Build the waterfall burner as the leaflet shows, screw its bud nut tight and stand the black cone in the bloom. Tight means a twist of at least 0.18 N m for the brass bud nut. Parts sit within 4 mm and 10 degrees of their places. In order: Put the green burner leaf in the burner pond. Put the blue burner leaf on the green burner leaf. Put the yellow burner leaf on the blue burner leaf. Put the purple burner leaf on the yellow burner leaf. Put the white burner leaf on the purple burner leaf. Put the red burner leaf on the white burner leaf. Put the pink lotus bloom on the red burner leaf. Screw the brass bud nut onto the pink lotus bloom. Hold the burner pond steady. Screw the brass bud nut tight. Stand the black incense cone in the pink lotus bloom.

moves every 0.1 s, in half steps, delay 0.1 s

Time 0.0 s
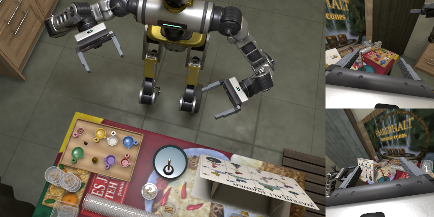C568 R455716380543511411410511458110e390764454 L545754360407513465467513593110e617798425

hold
R500496500 L500496500
R500482500e500482500 L500482500e500482500
R500466500e500466500 L500466500e499464502
R500454500e500454500 L500454500e501454498
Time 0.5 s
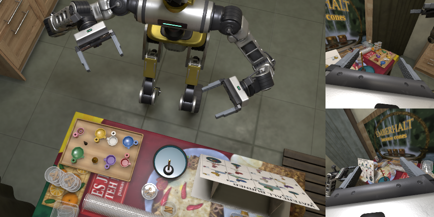C568 R455713380543511411410511458110e390762454 L545751360407513465467513593110e617797424

R500448500e498448496 L500448500e504452493
R500452500e498452496 L500452500e502456494
R500460500e500460500 L500460500e500462500
R500462500e500462500 L500462500e499462502
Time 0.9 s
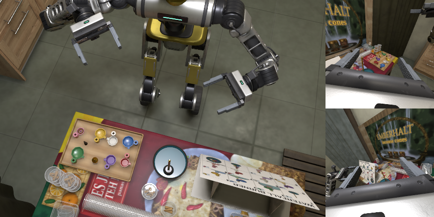C568 R455703380543512411410511458110e390751454 L545740360407513465467513593110e618787424

R500464500e502464501 L500464500e498462503
R500476500e503474507 L500476500e496470509
R500490500 Le496486509
L500498500
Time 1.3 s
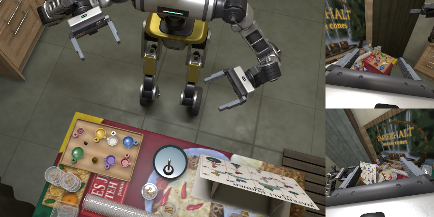C568 R455696380543512411410511458110e390744454 L545734360407513465467513593110e617779425

hold
hold
hold
R500500500 B500500502
L500500500 B500500511
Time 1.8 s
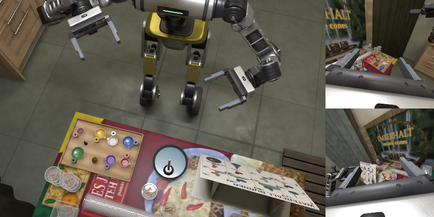C568 R455696380543511411410511458110e390744454 L545734360407513465467513593110e617778425

B500500525
B500500540
R503500499 L503500499 B500500553
B500500562
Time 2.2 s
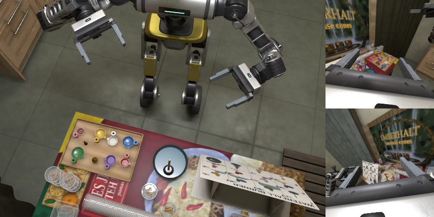C568 R461696376550511414413511451110e391744445 L552734362410513459460513591110e620778432

L502500501 B500500567
B500500569
B500500568
B500500562
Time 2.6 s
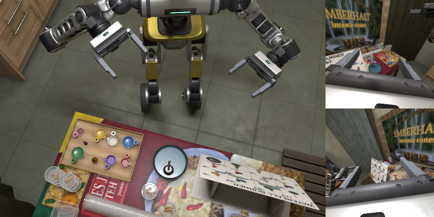C568 R481696366566512426425511435110e399743420 L573734371420513441443513581110e625778454

B500500552
B500500539
L498500499 B500500525
B500500511
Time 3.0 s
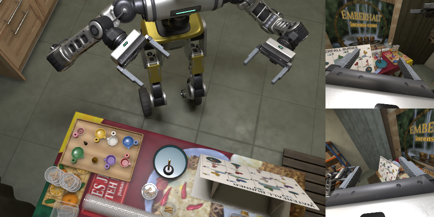C568 R499696362577512437436511424110e408743401 L588734381431513429430513570110e626778471

R497500501 L497500498
L498500499
hold
hold
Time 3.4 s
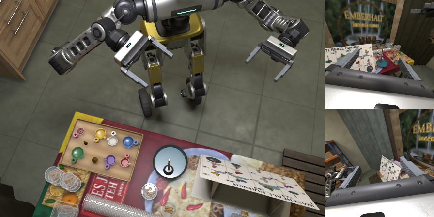C568 R500696362578511439438511422110e409744400 L590734382432513428429513569110e626778473

hold
hold
R484514487501502503497
R464530474503504507491
R447546461506506509500
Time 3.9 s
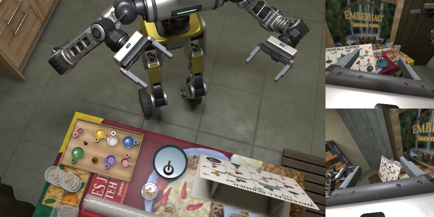C568 R499697361578512438437511423107e409745401 L590734383432513428429513569110e626778473

R436558451506510509493
R428564449507510512500
R426566449507510512494
R428568453507510512500
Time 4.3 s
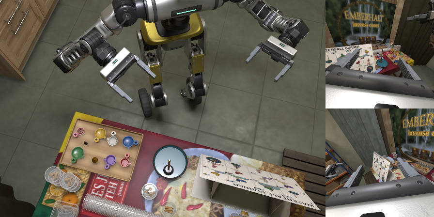C568 R486709351573520435432510427094e409756409 L590734383432513428429513569110e626778473

R428570456508510513494
R428572460508510513500
R427576465508510510494
R430578469508510510500
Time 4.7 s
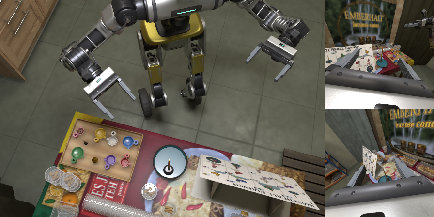C568 R469725341566530431427507433082e411766416 L590734383432513428429513569110e626778473

R430578471510510511494
R430580476510510511500
R430582479508508510494
R431584481508508510500
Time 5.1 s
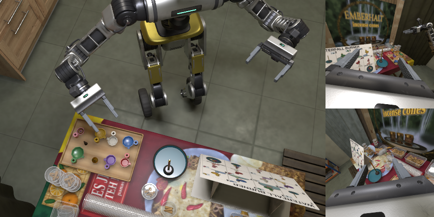C568 R454742335559539429422506438070e413772424 L590734383432513428429513569110e626778473

R431582481510510511495
R432584484510510511500
R434584488509508508494e510514518
R433586493509508508500
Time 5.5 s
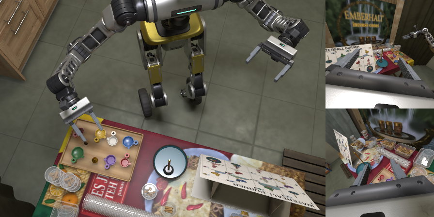C568 R438761331551548429417503444059e414775430 L590734383432513428429513569110e626778473

R434586495509508508495
R436588499509508508500
R437588502509508508495
R437590505509508508500
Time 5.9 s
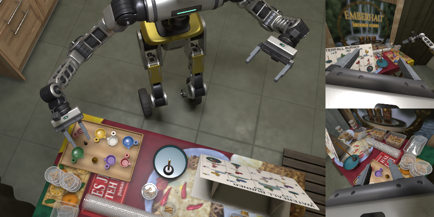C568 R424780330544556429414502448048e416777433 L590734383432513428429513569110e626778473

R439590506507508507495
R440590509508508505500e507508500
R442588508510506507496e507506493
R449590505508506505500
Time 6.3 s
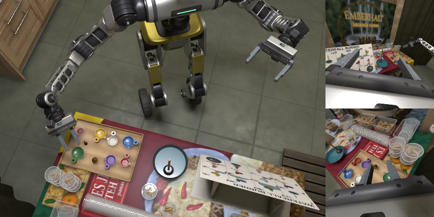C568 R410800331537562431411501453038e417778435 L590734383432513428429513569110e626778473

R458590499506506506500
R477574495504504505500
R493550493
R499526494
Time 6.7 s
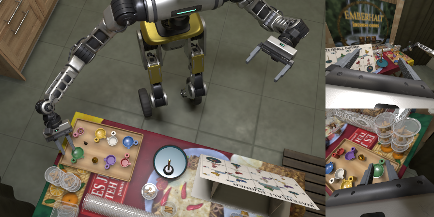C568 R401819331533567433410500456034e418779431 L590734383432513428429513569110e626778473

hold
hold
hold
R508518481
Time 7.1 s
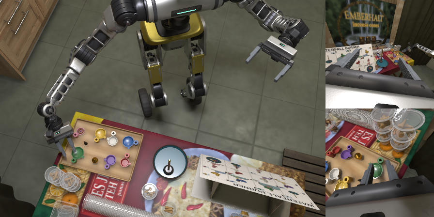C568 R401822331532567433410500457034e419780430 L590734383432513428429513569110e626778473

R514534464
R514534464
R512524474
R507512485
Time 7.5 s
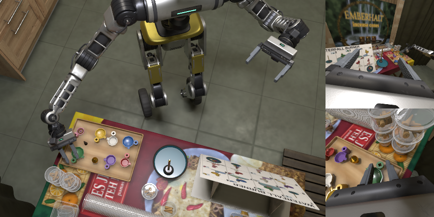C568 R404828324532567433410500457034e421780424 L590734382432513428429513569110e626778473

hold
hold
R499500502500500500466
hold
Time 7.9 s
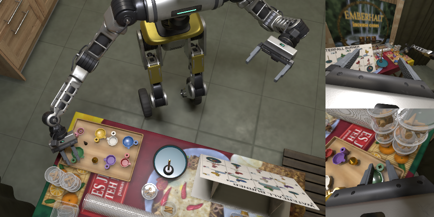C568 R405829323532567433410500457034e422780422 L590734383432513428429513569110e626778473

hold
hold
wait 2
R500478500
R504452500e492498512
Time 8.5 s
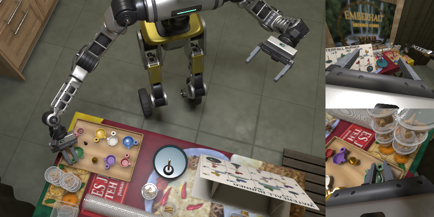C568 R405829323532567433410500457021e422780422 L590734383432513428429513569110e626778473

R522428500500496500500e489496517
R544420502500490500500e487496520
R569426504500484500500
R588440504501480498500
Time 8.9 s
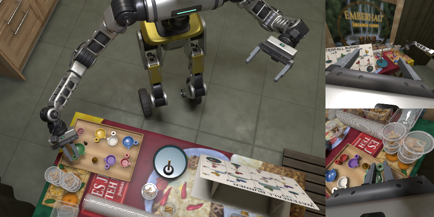C568 R411813323535567435412499452021e420779426 L590734383432513428429513569110e626778473

R596446503501478498500
R596448503500478500500e504502493
R595450500498478499500
R597450498499478497500
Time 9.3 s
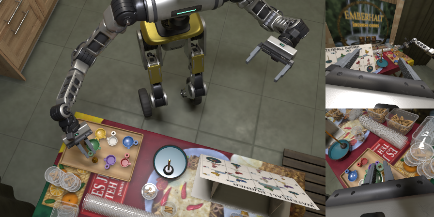C568 R432801324545567441421500439021e419779427 L590734383432513428429513569110e626778473

R598452497501478498500
R599454495500478500500
R597454494500478500500e517496456
R598456492500478500500
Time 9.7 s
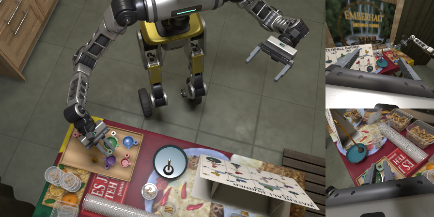C568 R454791323554567450432500427021e420778420 L590734383432513428429513569110e626778473

R599460490500478500500
R599460490500478500500
R599460488499478497500e539492440
R600464486499478497500e549492439
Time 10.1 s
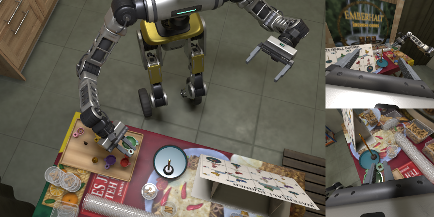C568 R476782321561568459445500416021e425776408 L590734383432513428429513569110e626778473

R599466483500478500500e552488438
R592468483500480500500
R573474487500484500500
R550482492498490499500
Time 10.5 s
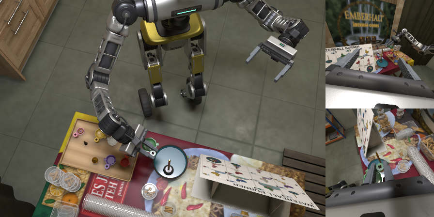C568 R497775318568567470459500409021e436773395 L590734383432513428429513569110e626778473

R527490496498494499500
R507498497500498500500
R500500500
hold
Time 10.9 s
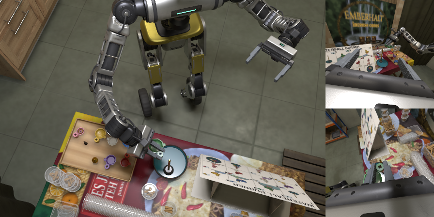C568 R502773317569567472463500407021e440771391 L590734383432513428429513569110e626778473

R503500499
R516500494
R532500487
R536502485500498500500
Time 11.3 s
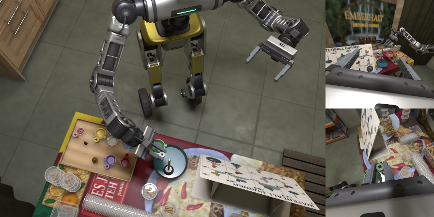C568 R504773316569567472463500407021e441771390 L590734383432513428429513569110e626778473

R533504486
R521508490
R509512497
R503516499
